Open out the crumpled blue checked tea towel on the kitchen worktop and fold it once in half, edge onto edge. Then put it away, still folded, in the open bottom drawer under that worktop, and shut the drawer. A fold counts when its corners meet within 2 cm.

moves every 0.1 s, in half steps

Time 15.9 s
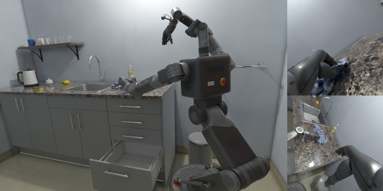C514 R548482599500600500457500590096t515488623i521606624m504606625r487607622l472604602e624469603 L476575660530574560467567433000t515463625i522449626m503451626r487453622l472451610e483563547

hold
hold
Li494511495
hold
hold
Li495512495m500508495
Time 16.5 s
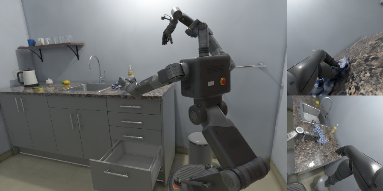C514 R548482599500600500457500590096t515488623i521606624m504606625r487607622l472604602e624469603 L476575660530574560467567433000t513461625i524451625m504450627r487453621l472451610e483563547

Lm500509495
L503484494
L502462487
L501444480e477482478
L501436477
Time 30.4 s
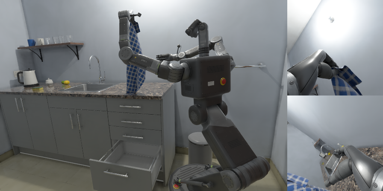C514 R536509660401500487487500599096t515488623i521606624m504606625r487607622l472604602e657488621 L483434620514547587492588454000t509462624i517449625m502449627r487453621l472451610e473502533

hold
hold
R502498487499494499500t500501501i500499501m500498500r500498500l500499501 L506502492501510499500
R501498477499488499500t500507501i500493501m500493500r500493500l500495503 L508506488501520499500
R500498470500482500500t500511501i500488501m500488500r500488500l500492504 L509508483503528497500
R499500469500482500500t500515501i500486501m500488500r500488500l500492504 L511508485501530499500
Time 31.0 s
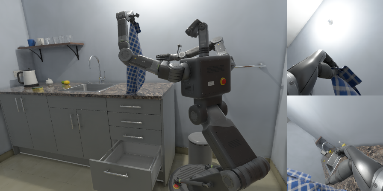C514 R535509656402500480480500598089t515495624i521598625m504599625r488599622l472600605e659489622 L484435618524546586488589456000t509462624i517449625m502449627r487453621l472451610e473504534

R500500470500482500500t500513500i500488500m500488500r500488500l501492504 L512510486501530499500
R500498467500482500500t500511500i500490500m500488500r500489500l501492503 L513508485501530499500
R503498470501482501500t500511500i500495500m500496500r500493500l501492502 L512508484504528499500
R501498469501482501500t500503500i500499500m500499500r500499500l500498500 L511508485503528497500
R500500470500482500500t500504500i500498500m500499500r500498500l499499499 L511508485503528497500
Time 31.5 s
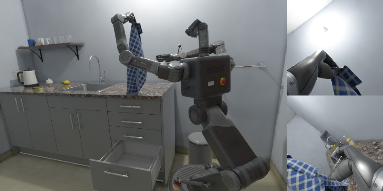C514 R535509649406500466466500594058t515512624i521584626m504586625r488585622l474585610e663497625 L486438615545543578479590462000t509462624i517449625m502449627r487453621l472451610e473507538

R499498469500482500500t501516498i500491499m500494499l499501499 L512508486501528499500
R499498469500482500500t500499500i500499500m500498500r500498500l499504499 L511508485503528497500
R499498469500482500500m500499500l499502499 L512508486501530499500
R500500470500482500500l499502499 L512510486501530499500
R500500470500482500500l500498500 L513508485503530500500
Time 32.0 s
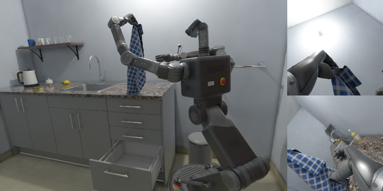C514 R534509641412501452452500588056t515512624i521583626m504583625r488583622l473583611e664507629 L489440611563541566473591469000t509462624i517449626m502449627r487453621l472451610e476508542

R499500469500482500500l499503498 L513510488503528497500
R499498466500482500500t500499500l499504498 L512508486503528497500
R500498467499482501500l499505498 L512510486503528497500
R499498469500482503500l499504498 L513506485503528500500
R500500473501484501500l499504498 L513506488503524500500
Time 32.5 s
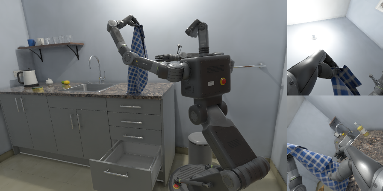C514 R534510633420500440440501580057t515511624i521583626m504583625r488583622l473582611e663519632 L492443608577538550468592479000t509462625i517449626m502449627r487453621l472451610e479507547

R500498479500488500500l499504498 L510504491501520499500
R501498486500492500500l499504498 L507504493501512499500
Rl499504498 L506500495500506500500
Rl499504498
R503496497
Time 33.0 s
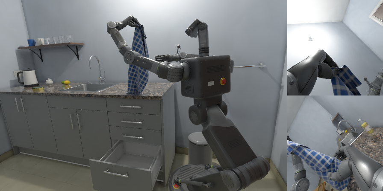C514 R533510630424500435435500576057t515511624i521583626m504583625r488583622l473582611e662524632 L493444606582537543467593483000t509462625i517449626m502449627r487453621l472451610e480506549

hold
Rl499503498
Rl499503498
Rl499503498
Rl499504498
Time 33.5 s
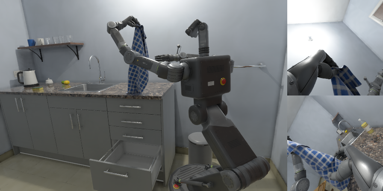C514 R533510630424500435435500576057t515511624i521583626m504583625r488583622l473582611e662524632 L493444606582538543467593482000t509462625i517449626m502449627r487453621l472451610e480506549

Rl499504498
Rl499504498
hold
hold
hold
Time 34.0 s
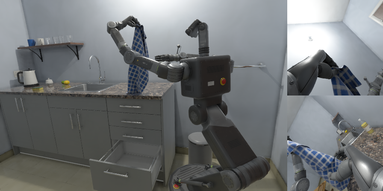C514 R533510630424500435435500576057t515511624i521583626m504583625r488583622l473582611e662524632 L493444606582538543467593482000t509462625i517449626m502449627r487453621l472451610e480506549

hold
hold
hold
hold
hold
Re499512501
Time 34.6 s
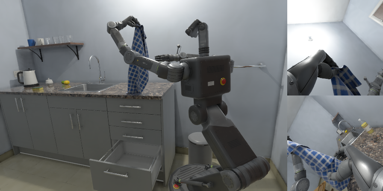C514 R533510630424500435435500576057t515511624i521583626m504583625r488583622l473582611e662524632 L493444606582538543467593482000t509462625i517449626m502449627r487453621l472451610e480506549

Re494524503
Re490538504
Re491544502
Re489552502
Re484558501
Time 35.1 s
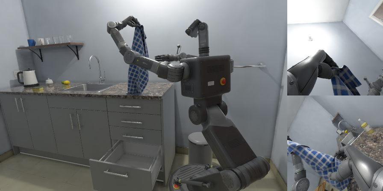C514 R533510630424500435435500576057t515511624i521583626m504583625r488583622l473582611e661532633 L493444606582538543467593482000t509462625i517449626m502449627r487453621l472451610e480506549

Re477566499
Re473568497
Re468574494
Re461576490
Re455574487 L503496497
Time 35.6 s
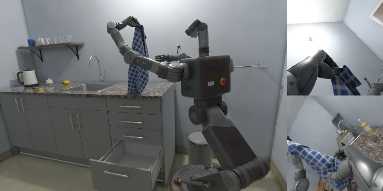C514 R533510630424500435435501576057t515511624i521583626m504583625r488583622l473582611e654548632 L493444607582538543467593482000t509462625i517449626m502449627r487453621l472451610e480506549

Re448574482
Re450566481
hold
hold
hold
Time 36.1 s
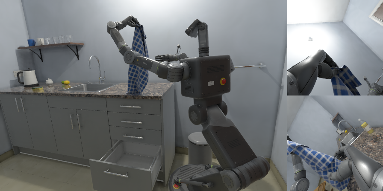C514 R533510630424500435435501576057t515511624i521583626m504583625r488583622l473582611e646560629 L493444606582538543467593482000t509462625i517449626m502449627r487453621l472451610e480506549

hold
hold
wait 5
R504488502499506501500t500504500i500497500m500497500r500497500l499505498 L510502505500486500500
R507478505500512503500t500505500i500495500m500495500r500495500l499500498 L518508511500474500500e468550480
R507472505500516503500t500505500m500495500r500495500l499496498 L522514515500464500500
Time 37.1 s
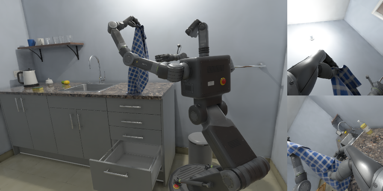C514 R534508631422499438438500578052t515514624i521580626m504580625r488581622l473584611e646559629 L494445608578538549468593480000t509462625i517449626m502449627r487453621l472451610e478510547

R506472503500516503500t500504500i500495500m500495500r500495500 L525512515500464500500
R504470504498516504500t500504500i500497500m500499500l500497499 L526512517500462500500
R505470506498518504500t501516497i500491498m500496499 L526512517501462501500
R507470505498518504500t500501500i500498500m500499500 L526514517501462501500
R507470505498516504500i500501500 L526512517500462500500
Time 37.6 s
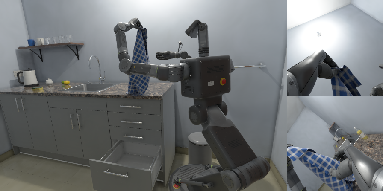C514 R534501633414497450450500587033t516525623i521572625m504575625r488576622l473578609e646557630 L499448613559538571476592471000t509462625i517449625m502449627r487453621l472451610e471521539

R507470505498516504500 L526512517500462500500
R505470506498516504500 L526512517500462500500
R505470506498518504500 L526512520500464500500
R505470506498518504500 L527512518501462501500
R505470506498516504500 L527512518501462501500
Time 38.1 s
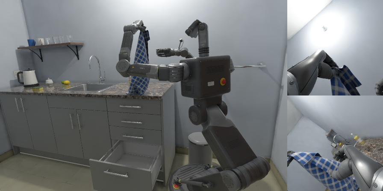C514 R534494635408493462462499593042t515519624i521575625m504575625r488576622l473578609e642556630 L503452619534538586486592464000t509462624i517449625m502449627r487453621l472451610e467521530

R507470505498516504500 L527512518501462501500
R507470505498516504500 L529512520500464500500e502480496
R505470506500518503500 L527512521500462500500
R505470506500518503500 L527512521500462500500
R505472506498516504500 L526510522500462500500
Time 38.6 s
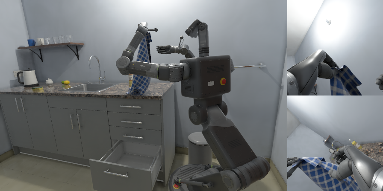C514 R535488637403491476476499597042t515519624i521575625m504575625r488576622l473578609e637554631 L508456624506538592497592462000t509462624i517449625m502449627r487453621l472451610e468517531

R505472506498516504500 L526510522500462500500
R505470506498516504500 L526510522501462501500
R506468503500518506500 L527512521501462501500
R506472503498518504500e482482501 L526510520501462501500
R504476502500514503500 L522508515500468500500
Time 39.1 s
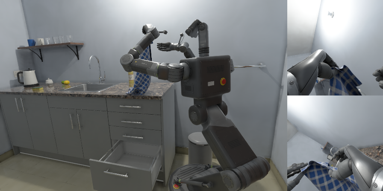C514 R535481639401487490490500599042t515519624i521575625m504575625r488576622l473578609e631550631 L512459629477537590509593464000t509462624i517449625m502449627r487453621l472451610e474513543

R504480502500510503500 L516506512500476500500
R504490502 L511504506
L504500502
hold
hold
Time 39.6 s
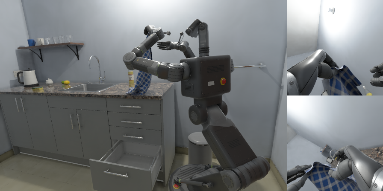C514 R536479640401486494494500600042t515519624i521575625m504575625r488576622l473578609e630549631 L514460631468538587513593465000t509462624i517449625m502449627r487453621l472451610e477511547

hold
hold
hold
L500498497
hold
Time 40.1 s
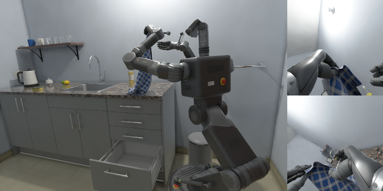C514 R536479640401486494494500600042t515519624i521575625m504575625r488576622l473578609e630549631 L514460631468538587513593465000t509462624i517449625m502449627r487453621l472451610e477511547

hold
hold
hold
hold
hold
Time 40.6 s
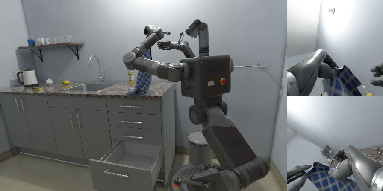C514 R536479640401486494494500600042t515519624i521575625m504575625r488576622l473578609e630549631 L514460631468538587513593465000t509462624i517449625m502449627r487453621l472451610e477511547

hold
hold
hold
hold
hold
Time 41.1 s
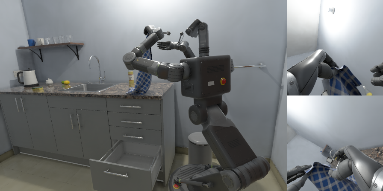C514 R536479640401486494494500600042t515519624i521575625m504575625r488576622l473578609e630549631 L514460631468538587513593465000t509462624i517449625m502449627r487453621l472451610e477511547

hold
R490492498500502500500t500501500i500499500m500499500r500499500l500498500
R477488499500506500500t500505500i500496500m500495500r500495500l500494500
R468486497500508500500r500495500
R468486497500508500500t500505500i500496500m500495500r500495500l500495500
R470488497500506500500t500504500i500496500m500495500r500495500l500496500e473478497
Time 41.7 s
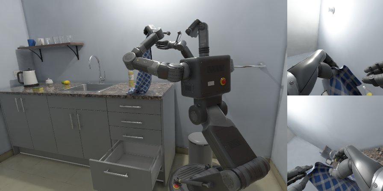C514 R530477640401486498498500600033t515523624i521571625m504570625r488571622l472572609e624546630 L514460631468538587513593465000t509462624i517449625m502449627r487453621l472451610e477511547

R475486499500506500500t500504500i500496500e484472501
R479490503t500504499i500498500m500499500e494472503
R481492503t501515496i500493498m500497499e497478503
R484498504t500503500i500499500m500499500e496488501
R486498505t500508498i500496499m500497499
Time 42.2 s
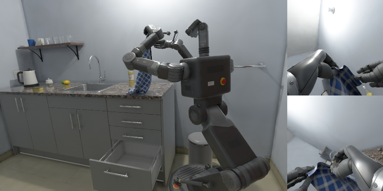C514 R524475641401486501501500600015t516535622i521564624m504566625r488567622l472569609e622541630 L514461631468538587513593465000t509462624i517449625m502449627r487453621l472451610e477511547

R486498505t499493502i500502501m500501501
R487498506
R488498508
R488498508
R490498507
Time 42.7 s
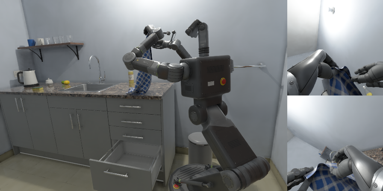C514 R520475643401486501501500600023t515528624i521566625m504566626r488567622l472569609e619540630 L514460631468538587513593465000t509462624i517449625m502449627r487453621l472451610e477511547

R490496504
R494498503
R499498501
hold
hold
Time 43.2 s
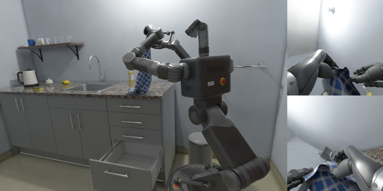C514 R518475644401486501501500600023t515528624i521566625m504566626r488567622l472569609e618540629 L513460631468538587513593465000t509462624i517449625m502449627r487453621l472451610e477511547

hold
hold
hold
hold
hold
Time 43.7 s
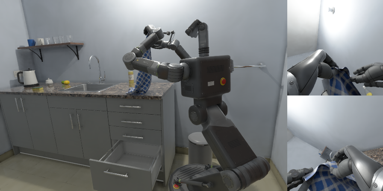C514 R518475644401486501501500600023t515528624i521566625m504566626r488567622l472569609e618540629 L513460631468538587513593465000t509462624i517449625m502449627r487453621l472451610e477511547

hold
hold
hold
hold
hold
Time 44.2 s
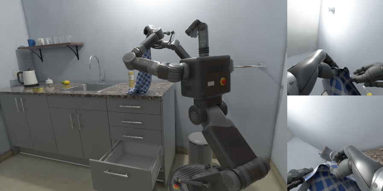C514 R518475644401486501501500600023t515528624i521566625m504566626r488567622l472569609e618540629 L513460631468538587513593465000t509462624i517449625m502449627r487453621l472451610e477511547

hold
hold
hold
hold
hold
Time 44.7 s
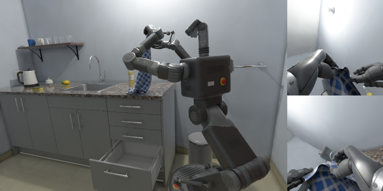C514 R518475644401486501501500600023t515528624i521566625m504566626r488567622l472569609e618540629 L513460631468538587513593465000t509462624i517449625m502449627r487453621l472451610e477511547

hold
hold
hold
hold
hold
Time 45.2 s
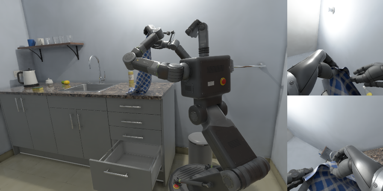C514 R518475644401486501501500600023t515528624i521566625m504566626r488567622l472569609e618540629 L513460631468538587513593465000t509462624i517449625m502449627r487453621l472451610e477511547

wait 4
R516498494t500494500i500506500m500505500r500505500l500505500
R527498488t500491500i500508500m500508500r500508500l500508500
R535498485t500493500
R532498484r500503500
R530498486e522502507
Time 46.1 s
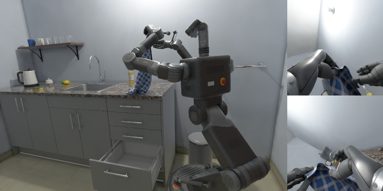C514 R524475642401486501501500600039t515520624i521574625m504574626r488575622l472577609e621541630 L514460631468538587513593465000t509462624i517449625m502449627r487453621l472451610e477511547

R529498487
R520498490
hold
hold
hold
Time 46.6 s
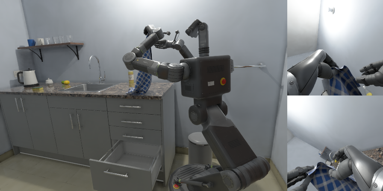C514 R527476640401486501501500600039t515520624i521574625m504574626r488575622l472577609e623541631 L514460631468538587513593465000t509462624i517449625m502449627r487453621l472451610e477511547

hold
hold
hold
hold
hold
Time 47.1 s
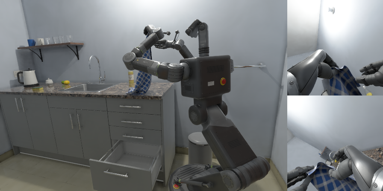C514 R527476640401486501501500600039t515520624i521574625m504574626r488575622l472577609e623541631 L514460631468538587513593465000t509462624i517449625m502449627r487453621l472451610e477511547

hold
hold
hold
hold
hold
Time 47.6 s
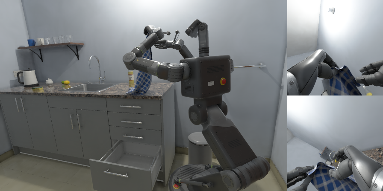C514 R527476640401486501501500600039t515520624i521574625m504574626r488575622l472577609e623541631 L514460631468538587513593465000t509462624i517449625m502449627r487453621l472451610e477511547

hold
hold
hold
hold
hold
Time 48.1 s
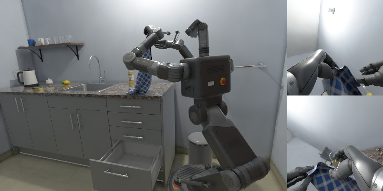C514 R527476640401486501501500600039t515520624i521574625m504574626r488575622l472577609e623541631 L514460631468538587513593465000t509462624i517449625m502449627r487453621l472451610e477511547

hold
hold
hold
hold
hold
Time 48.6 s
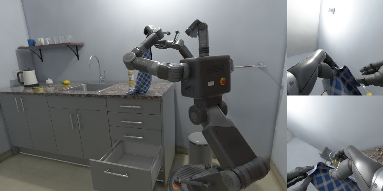C514 R527476640401486501501500600039t515520624i521574625m504574626r488575622l472577609e623541631 L514460631468538587513593465000t509462624i517449625m502449627r487453621l472451610e477511547

hold
hold
L501500499502498493500
L500502497502498485500
R504498499 L500502497502500479500
L500502497502500479500
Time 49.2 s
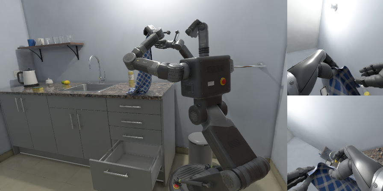C514 R527476640401486501501500600039t515520624i521574625m504574626r488575622l472577609e623541631 L513461631470539587521592466000t509462624i517449625m502449627r487453621l472451610e478512548

L500502497501500480500e500502503
L500504497501500480500
L500502497502500479500
L500504497502500479500
L499504499502500479500
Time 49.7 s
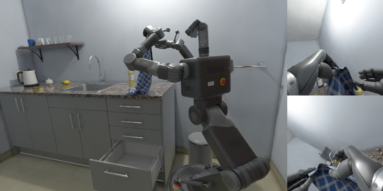C514 R527476640401486501501500600039t515520624i521574625m504574626r488575622l472577609e624541631 L513462631477542588535588467000t509462624i517449625m502449627r487453621l472451610e479513550

L499504499501500480500
L500504497502500482500
L499502496502500482500
L500502497502500487500
hold
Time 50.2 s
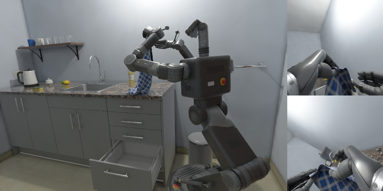C514 R527476640401486501501500600039t515520624i521574625m504574626r488575622l472577609e624541631 L512464630485544588549581468000t509462624i517450625m502449627r487453621l472451610e479515551

hold
hold
hold
hold
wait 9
R500506497500496500500
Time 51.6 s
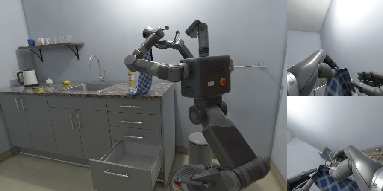C514 R527476640401486501501500600039t515520624i521574625m504574626r488575622l472577609e624542631 L512464630485544588550581468000t509462624i517450625m502449627r487453621l472451610e479515552

R497516497500492500500
R496524498500488500500
R494522500500488500500
R492518500500488500500
R489512499
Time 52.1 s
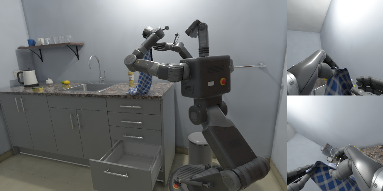C514 R525481640401486492491500600039t515520624i521574625m504574626r488575622l472577609e625546631 L512464631485544588550581468000t509462624i517450625m502449627r487453621l472451610e479515552

R486508499500496500500
R485502498
R485498498
R485498498e492494497
R486498499
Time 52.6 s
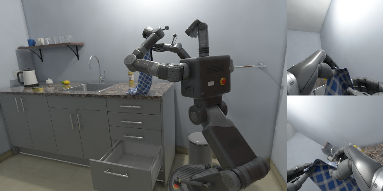C514 R521482640401486491490500600039t515520624i521574625m504574626r488575622l472577609e623546630 L512464630485544588550581468000t509462624i517450625m502449627r487453621l472451610e479515552

R487498498
hold
R499498499
hold
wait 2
R500494497t500504500i500498500m500497500r500497500l500497500
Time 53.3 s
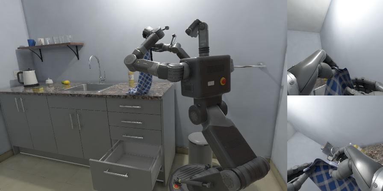C514 R519482640401486491491500600039t515520624i521574625m504574626r488574622l472577609e622546629 L512464630485544588550581468000t509462624i517450625m502449627r487453621l472451610e479515551

R500492497t500506500i500496500m500494500r500495500l500494500
R500492497i500496500r500495500
Rt500505500i500496500m500494500r500495500l500495500
Rt500504500i500496500m500494500r500495500l500495500
Rt500504500i500496500m500494500r500495500l500495500
